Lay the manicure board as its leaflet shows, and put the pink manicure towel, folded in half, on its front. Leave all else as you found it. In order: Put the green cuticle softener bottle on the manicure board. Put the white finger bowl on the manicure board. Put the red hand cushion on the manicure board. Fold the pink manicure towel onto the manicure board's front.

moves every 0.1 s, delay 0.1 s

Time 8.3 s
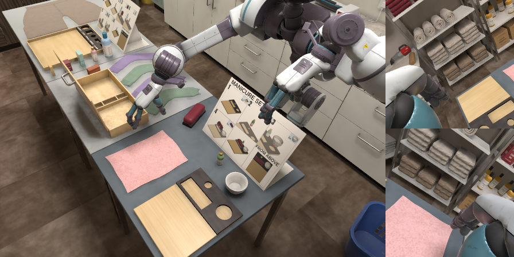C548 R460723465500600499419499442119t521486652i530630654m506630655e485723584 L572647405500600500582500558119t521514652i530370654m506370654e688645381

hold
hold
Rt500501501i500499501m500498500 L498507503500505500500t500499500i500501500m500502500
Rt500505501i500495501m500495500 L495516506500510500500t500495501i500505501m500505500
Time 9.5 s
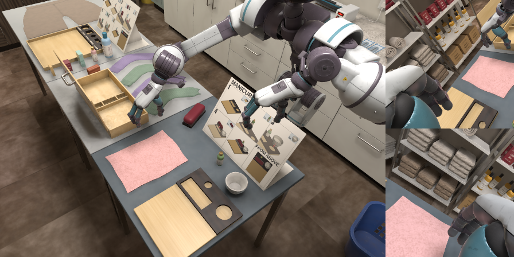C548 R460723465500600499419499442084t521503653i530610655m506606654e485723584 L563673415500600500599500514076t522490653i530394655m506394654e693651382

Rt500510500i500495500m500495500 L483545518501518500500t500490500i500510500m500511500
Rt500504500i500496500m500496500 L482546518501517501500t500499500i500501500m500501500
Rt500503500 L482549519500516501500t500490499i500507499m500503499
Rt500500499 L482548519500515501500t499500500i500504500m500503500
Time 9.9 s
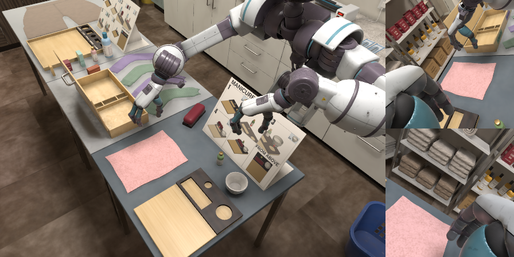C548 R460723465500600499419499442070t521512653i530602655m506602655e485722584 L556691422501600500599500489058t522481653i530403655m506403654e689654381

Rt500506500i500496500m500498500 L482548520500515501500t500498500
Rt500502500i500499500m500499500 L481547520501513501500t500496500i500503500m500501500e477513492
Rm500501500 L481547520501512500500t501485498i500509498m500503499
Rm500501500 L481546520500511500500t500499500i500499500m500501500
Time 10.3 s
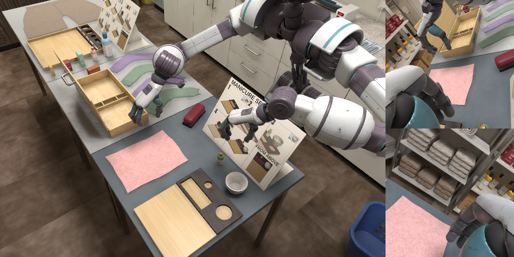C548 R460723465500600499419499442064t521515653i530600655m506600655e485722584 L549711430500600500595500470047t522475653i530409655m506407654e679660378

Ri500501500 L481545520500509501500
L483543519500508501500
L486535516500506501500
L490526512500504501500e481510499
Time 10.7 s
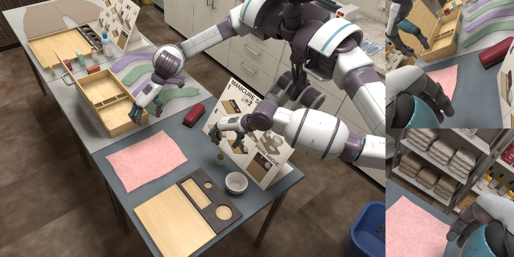C548 R460723465500600499419499442066t521515653i530601655m506601655e484723584 L541729438500600500590500457048t521476653i530407655m506407654e667668375

L495513506500502500500t500501500
L498504502
hold
hold
L500508500
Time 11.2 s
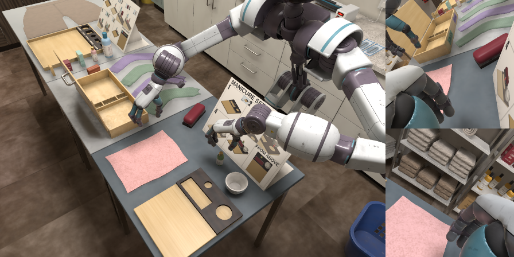C548 R460723465500600499419499442066t521515653i530601655m506601655e485723584 L539734440500600500589500455049t521477653i530407655m506407654e662671375

L499518500
L499525500
L499526500
L500526500
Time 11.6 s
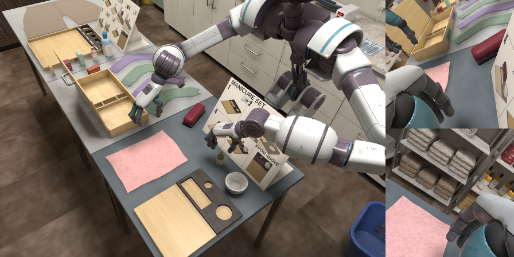C548 R460723465500600499419499442066t521515653i530601655m506601655e485723584 L539740440500600500589500455049t521477653i530407655m506407654e661673375

L501526500
L500524500
L500521501
L500513500
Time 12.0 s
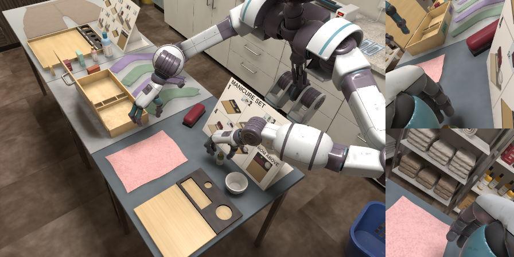C548 R460723465500600499419499442066t521515653i530601655m506601655e485723584 L539751441501600500589500455049t521477653i530407655m506407654e661678376

Le500497499
hold
Lt500499500i500502500m500501500
Lt500495500i500506500m500505500
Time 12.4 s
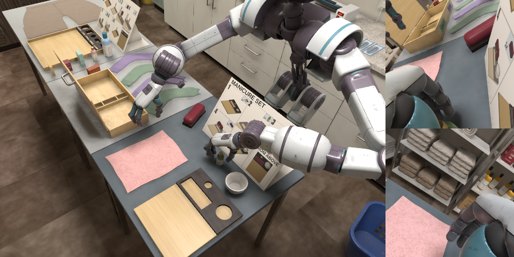C548 R460723465500600499419499442066t521515653i530601655m506601655e485723584 L539754440500600500589500455049t521477653i530407655m506407654e660678376

hold
Lt500496500i500506500m500505500
Lt500496500i500506500m500505500
Li500506500m500505500
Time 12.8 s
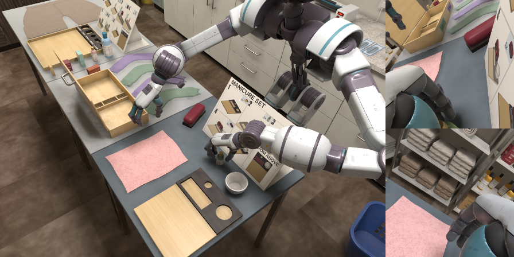C548 R460723465500600499419499442066t521515653i530601655m506601655e485723584 L539754440500600500589500455039t521472653i530414655m506413654e660678376

Lt500496500i500506500m500505500
Lt500496500i500506500m500505500
Lt500496500i500506500m500505500
Lt500496500i500506500m500505500
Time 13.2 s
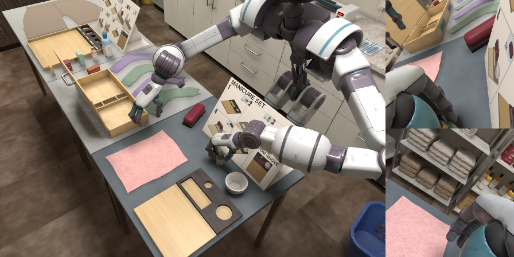C548 R460723465500600499419499442066t521515653i530601655m506601655e485723584 L539754441500600500589500455028t521468653i530421655m506419654e660678376

Lt500501500i500501499m500505500
Lt500499500i500503499m499500500
Lt500494499i500505499m500500499
Lt501489498i500507499m500501499
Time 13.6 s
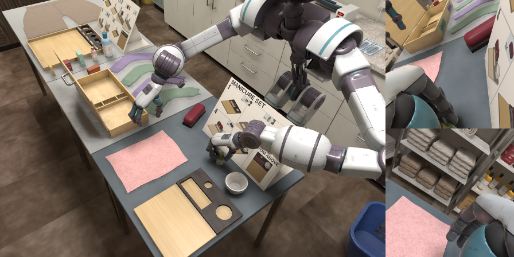C548 R460723465500600499419499442066t521515653i530601655m506601655e485723584 L539754441500600500589500455024t521468654i530424655m506423655e660678376

hold
Lt501490498i500508498m500503499
hold
hold
L499491499t501490498
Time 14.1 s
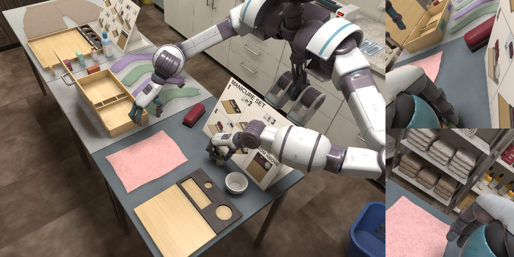C548 R460723465500600499419499442066t521515653i530601655m506601655e485723584 L539754441500600500589500455021t521466653i530425655m506423654e660678376

L498482495m500503499
L493477482t501489497i499508497
L488479468
L484484457500501500500t501488497i499508497m501504499
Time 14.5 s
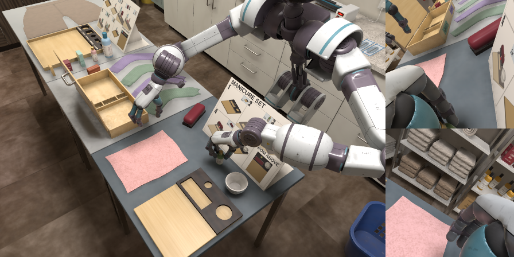C548 R460723465500600499419499442066t521515653i530601655m506601655e485723584 L538748438500600500589500455021t521465653i530426655m505423654e661676375

L482491454
L480497454500501500500
L480502457500501500500e490498498
L483504466
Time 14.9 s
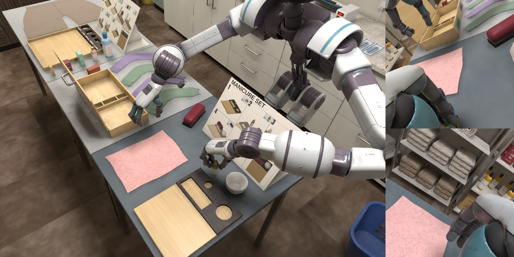C548 R460723465500600499419499442066t521515653i530601655m506601655e485723584 L531744420500600500589500454020t521465653i530426655m506423655e660674375

L488505476499501500500
L494504488
L498502495
hold
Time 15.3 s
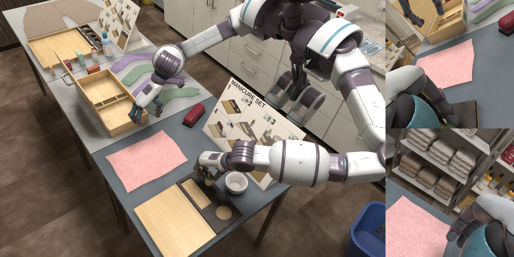C548 R460723465500600499419499442066t521515653i530601655m506601655e484723584 L525746409500600500588500452020t521465653i530426655m506423655e656674374

hold
L501504502498500503500
L501509503496500504500
L502512503497500503500
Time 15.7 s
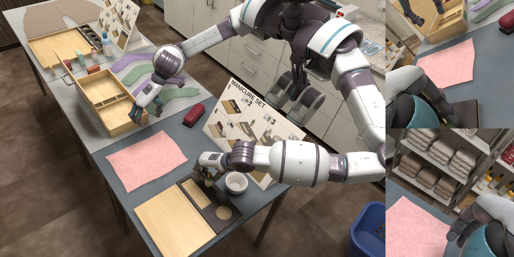C548 R460723465500600499419499442066t521515653i530601655m506601655e485723584 L525746409499600499588501452020t521465653i530426655m506423655e657674374

L501511502
L500508500
hold
hold
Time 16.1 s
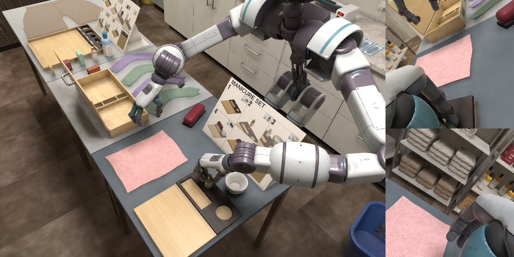C548 R460723465500600499419499442066t521515653i530601655m506601655e485723584 L525751410496600497588502452020t521465653i530426655m506423655e658676375

hold
Lt501494499i500504499m500503499
Lt501500500i500501500m500501500
Lt500501500i500499500m500499500
hold
Lt500501500i500499500m500498500
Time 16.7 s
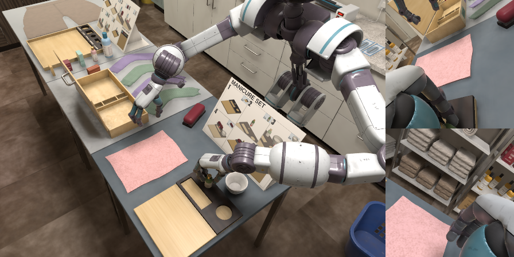C548 R460723465500600499419499442066t521515653i530601655m506601655e485723584 L525751410496600497588502452023t522467653i530425655m506422655e657676375

Li500499500
Lt500505500i500494500m500494500
Lt500506500i500488500m500493500
Lt500504500i500490500
Lt500501500i500495500
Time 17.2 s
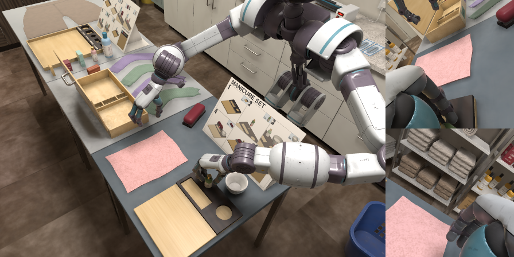C548 R460723465500600499419499442066t521515653i530601655m506601655e485723584 L525751409496600497588502452034t521471653i530419655m506416655e658676375

Lt500498500
hold
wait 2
L500495500t500503500i500497500m500497500
L500488500t500506500i500494500m500494500
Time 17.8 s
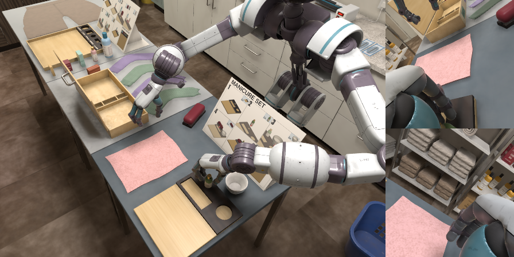C548 R460723465500600499419499442066t521515653i530601655m506601655e485723584 L525751409496600497588502452037t522471653i530414655m506413655e658676375

L501480500t500509500i500491500m500491500
L503476500t500511500i500490500m500490500
L511476502t500511500i500489500m500489500
L520479503t500511500i500489500m500489500e520486501
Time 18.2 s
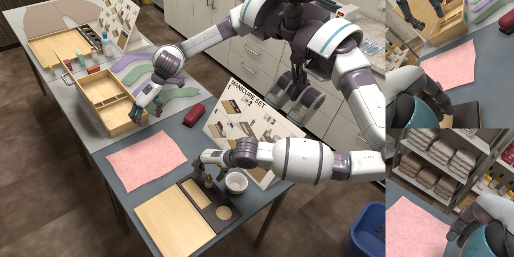C548 R460723465500600499419499442066t521515653i530601655m506601655e485723584 L526742410496600497588502452059t521481653i530403655m506402655e659674375

L529487503t500511500i500489500m500489500
L533494500500500499500t500511500i500489500m500489500
L535501499501501498500t500512500i500489500m500489500
L534503497t500512500i499489500m500489500
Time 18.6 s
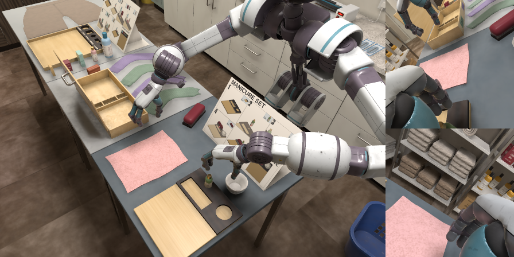C548 R460723465500600499419499442066t521515653i530601655m506601655e484723584 L538738410497600496588501452087t521495653i530388655m506388655e670669376

L531503497502500498500t500510500i499491500m500491500
L527502497503500498500t500505500
L521502498
L515502498502501498500
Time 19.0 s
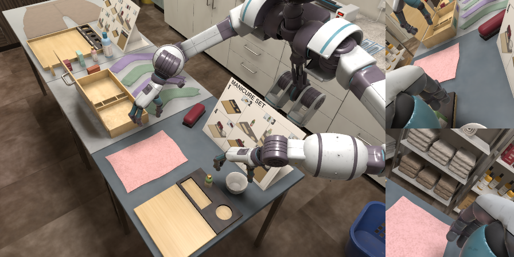C548 R460723465500600499419499442066t521515653i530601655m506601655e484723584 L550739409498600499588501452109t521507653i529377655m505378655e682667379

L508501499
hold
hold
hold
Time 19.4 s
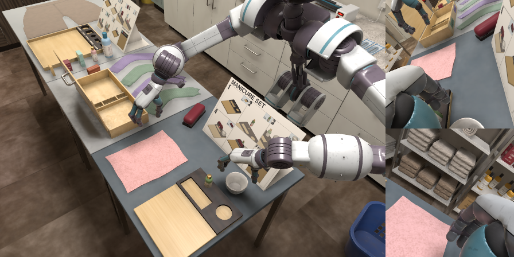C548 R460723465500600499419499442066t521515653i530601655m506601655e484723584 L553739409500600500587500451109t521507653i529377655m505377655e685666380

L500509500
L501519500
L501526500
L500526500
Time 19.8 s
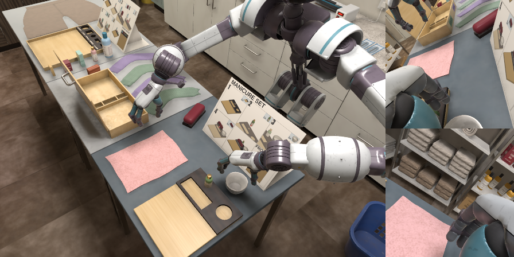C548 R460723465500600499419499442066t521515653i530601655m506601655e484723584 L554744409500600500587500451109t521507653i529377655m505377655e684667380

L500525500
L500522501e496503499
L500513500
hold
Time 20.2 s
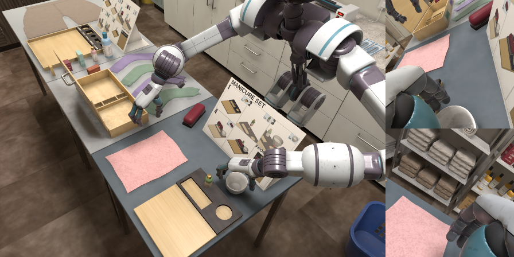C548 R460723465500600499419499442066t521515653i530601655m506601655e484723584 L554754409500600500587500451109t521507653i529377655m505377655e683670379

hold
Lt500499500
Lt500496500i500503500m500504500
hold
Lt500496499m500504499
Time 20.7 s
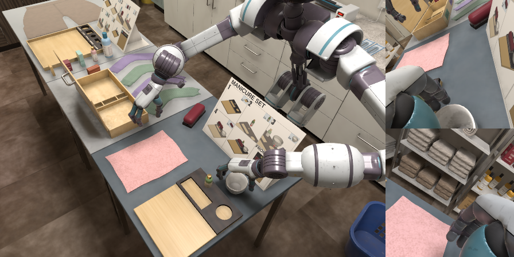C548 R460723465500600499419499442066t521515653i530601655m506601655e485723584 L554754409500600500587500451105t521504654i529379655m505379655e682670379

Lt500497499i500502499m500504499
Lt500496500m500504500
Lt500494500i500503499m500505500
Lt500493500i500505500m500505500
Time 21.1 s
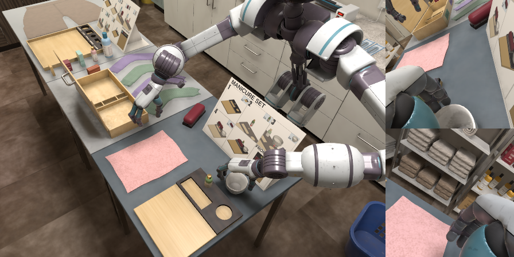C548 R460723465500600499419499442066t521515653i530601655m506601655e485723584 L554754409500600500587500451096t521499653i529382654m506385654e682670379

Li500506500m500505500
Lt500500501i500506500m500505500
Lt500501500i500506500m500501500
Lt500501500i500506500
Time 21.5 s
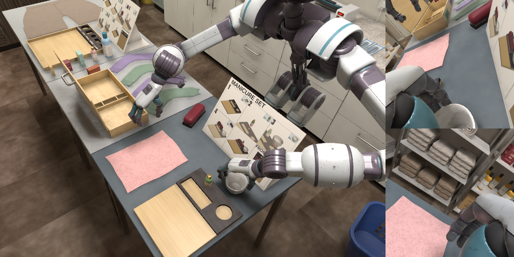C548 R460723465500600499419499442066t521515653i530601655m506601655e485723584 L554754409500600500587500451087t521496653i529389654m506390654e683670379

Lt500498500i500502500m500501500
Lt500492501i500504501m500503500
Lt500487501i500506501m500504500
Lt500486501i500508501m500504500
Li500509500
Lm500505500
hold
Lt501487500
hold
